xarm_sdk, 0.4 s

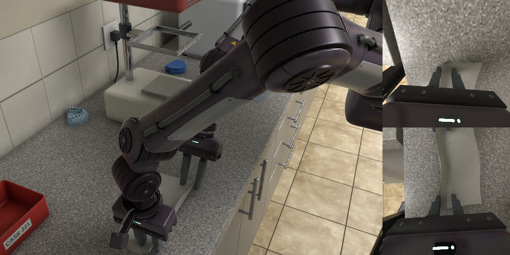R 427 244 21, -1 42 -91, 100 3 0, 26. L 423 440 20, 1 -14 -99, 100 3 1, 26. Camera 144 852 647, 35 -74 -57, -90 -43 2
right.set_servo_cartesian([427.2, 244.1, 21.5, 179.9, -25.0, 91.6])
right.set_gripper_position(198)
left.set_servo_cartesian([423.4, 440.1, 20.1, 179.7, 8.2, 91.5])
left.set_gripper_position(199)

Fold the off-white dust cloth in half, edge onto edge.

right.set_servo_cartesian([414.1, 238.0, 69.5, 179.2, -24.7, 93.0])
left.set_servo_cartesian([411.2, 434.4, 68.1, 178.6, 7.3, 88.4])
left.set_gripper_position(508)
